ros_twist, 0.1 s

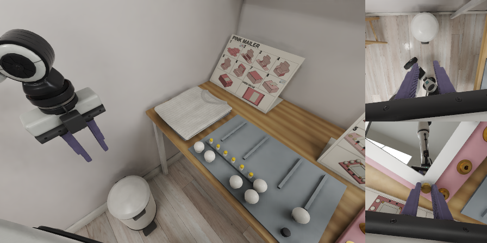R 389 -598 46, 0 0 -100, 35 94 0, 25. L 319 303 224, 0 0 -100, 86 -51 0, 36. Base. Camera 148 19 585, 67 16 -73, 23 -97 0

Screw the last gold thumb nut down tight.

right_twist: {linear: {x: 0.000, y: 0.000, z: 0.000}, angular: {x: 0.00, y: 0.00, z: 0.00}}
right_gripper: {position: 0.000}
left_twist: {linear: {x: 0.000, y: 0.000, z: 0.000}, angular: {x: 0.00, y: 0.00, z: 0.00}}
left_gripper: {position: 0.036}
cmd_vel: {linear: {x: 0.000, y: 0.000}, angular: {z: 0.00}}
